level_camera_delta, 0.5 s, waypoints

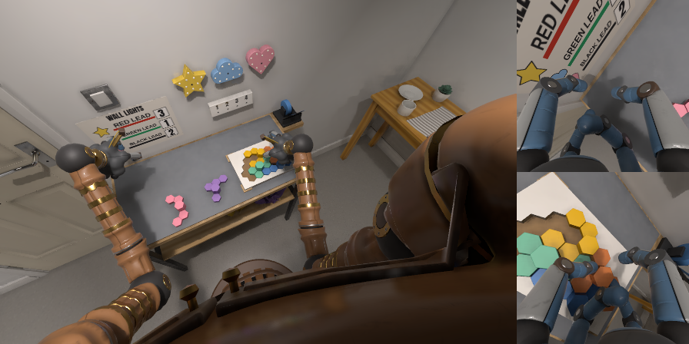R 80 844 604, -25 82 51, 90 0 44, 32, tips 0 -26 179, 52 0 179, 1 25 180, 26 0 113. L -534 723 467, -16 84 52, 96 0 29, 50, tips 0 35 179, 52 0 179, 0 -35 179, 26 0 113. Base. Camera 916, 0 87 50, 100 0 0

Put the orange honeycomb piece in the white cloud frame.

R500510500499501500485t500507497i501500501m500488494r500500501 L500500500500500500501i500500500m500500500r500500500 B500500500
